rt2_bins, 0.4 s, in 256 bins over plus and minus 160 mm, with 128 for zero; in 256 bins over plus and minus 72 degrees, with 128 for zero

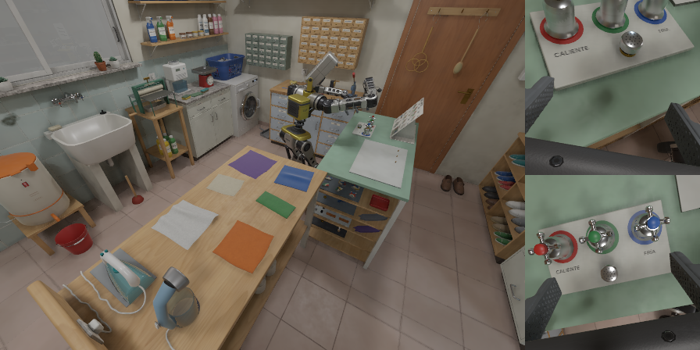R 464 -317 1081, 12 -27 -96, -91 -41 0, 108. L 519 -142 952, -11 -77 -63, -99 14 0, 110. Base. Camera -1332 -1322 1797, 44 64 -63, 83 -56 1

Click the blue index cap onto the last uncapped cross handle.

1 128 128 128 128 128 128 5 128 128 128 128 128 128 0 128 128 128
